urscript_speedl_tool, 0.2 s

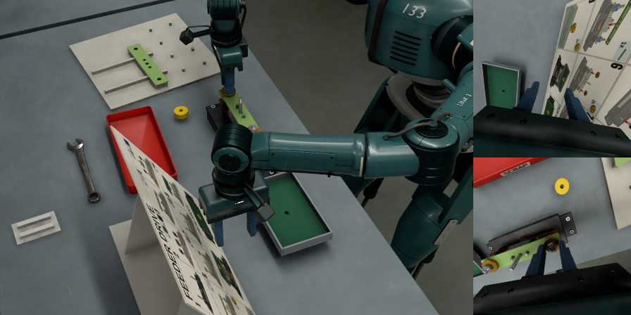R -40 1013 1300, 1 100 0, -24 0 97, 26. L -21 978 828, 0 100 1, -93 0 -37, 50. Base. Camera 1128, -1 69 72, 100 2 0

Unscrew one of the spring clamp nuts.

speedl(in_tool([-0.002, 0.000, 0.001, -0.01, -0.01, 2.18]), a=5) # right
rq_move(194) # right
speedl(in_tool([0.000, 0.000, 0.000, 0.00, 0.00, 0.00]), a=5) # left
rq_move(138) # left
set_base([0.000, 0.000, 0.00])
